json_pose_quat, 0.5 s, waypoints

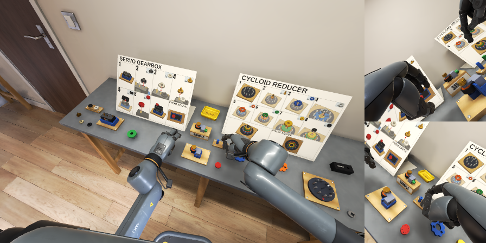R 454 -123 108, -1 21 -98, 100 4 0, 0, tips 35 77 94, 29 110 121, 6 40 65, -13 38 59. L 493 95 86, 69 -17 -71, -66 25 -71, 31, tips 16 -23 124, 26 -71 125, 6 -70 124, -13 -40 67. Base. Camera 126 10 671, 63 9 -77, 14 -99 0
{"right": {"position": [0.454, -0.123, 0.108], "rotation": [0.075, -0.688, -0.718, -0.073], "gripper": 0.000, "thumb": [0.035, 0.077, 0.094], "index": [0.029, 0.110, 0.121], "middle": [0.006, 0.040, 0.065], "ring": [-0.013, 0.038, 0.059]}, "left": {"position": [0.493, 0.095, 0.086], "rotation": [0.250, -0.537, 0.751, -0.292], "gripper": 0.031, "thumb": [0.016, -0.023, 0.124], "index": [0.026, -0.071, 0.125], "middle": [0.006, -0.070, 0.124], "ring": [-0.013, -0.040, 0.067]}, "base": [0.000, 0.000, 0.000]}

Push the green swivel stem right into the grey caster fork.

{"right": {"position": [0.454, -0.124, 0.108], "gripper": 0.034, "thumb": [0.024, 0.010, 0.125], "index": [0.029, 0.106, 0.123], "middle": [0.006, 0.041, 0.071], "ring": [-0.013, 0.039, 0.063]}, "left": {"thumb": [0.017, -0.022, 0.124]}}
